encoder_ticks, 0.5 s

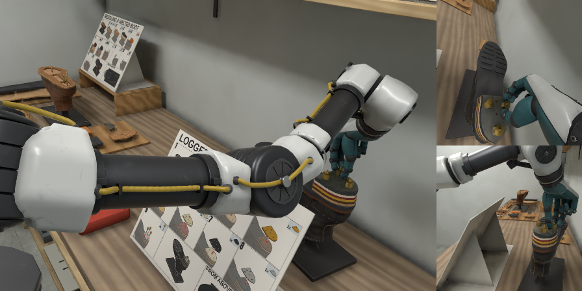R joints 55 49 48 53 -83 -40, 522 -626 238, 0 0 -100, 98 18 0, 20, tips 15 29 124, 24 64 125, 7 65 125, -10 40 66, -21 39 60. Torso joints 405. Base. Camera -270 -427 658, 89 9 -44, 12 -99 4
2675,2611,2596,2650,1108,1588,20,15,29,124,24,64,125,7,65,125,-10,40,66,-21,39,60,405,0,0,2048

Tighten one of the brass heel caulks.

2638,2615,2646,2644,1122,1654,10,16,36,124,24,60,125,7,59,124,-10,40,66,-21,39,59,405,0,0,2048
